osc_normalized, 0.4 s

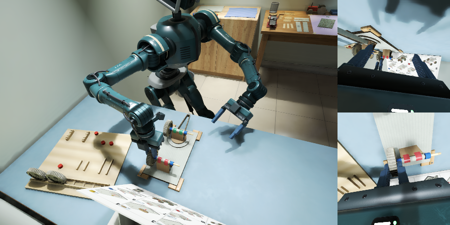R 362 -544 95, 0 0 -100, 94 35 0, 18. L 497 -250 83, -20 -76 -62, 97 -26 0, 100. Base. Camera 744 -764 712, -54 48 -69, 71 69 -9

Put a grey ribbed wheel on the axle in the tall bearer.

[-0.002, -0.001, 0.001, 0.000, 0.000, 0.000, 0.47, 0.000, 0.000, 0.000, 0.000, 0.000, 0.000, -0.81, 0.000, 0.000, 0.000]
